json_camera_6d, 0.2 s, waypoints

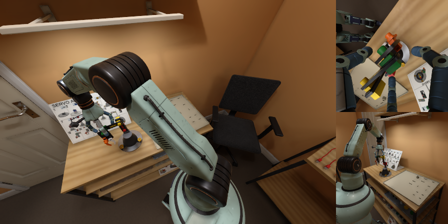R -343 90 608, 18 78 59, -57 -41 71, 86, tips 0 -51 147, 44 25 147, -44 26 147. Base. Head -48 48. Camera 1553, 0 -67 -74
{"arm": {"position": [-0.343, 0.090, 0.608], "rotation": [-0.802, 0.465, -0.376, -0.571, -0.409, 0.712], "gripper": 0.086, "thumb": [0.000, -0.051, 0.147], "index": [0.044, 0.025, 0.147], "middle": [-0.044, 0.026, 0.147]}, "base": [0.000, 0.000, 0.000], "head": [-0.839, 0.839]}

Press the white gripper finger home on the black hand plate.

{"arm": {"position": [-0.340, 0.106, 0.617], "rotation": [-0.828, 0.437, -0.353, -0.525, -0.378, 0.763], "gripper": 0.086, "thumb": [0.000, -0.051, 0.147], "index": [0.044, 0.026, 0.147], "middle": [-0.044, 0.026, 0.147]}, "base": [0.000, 0.000, 0.000], "head": [-0.839, 0.839]}
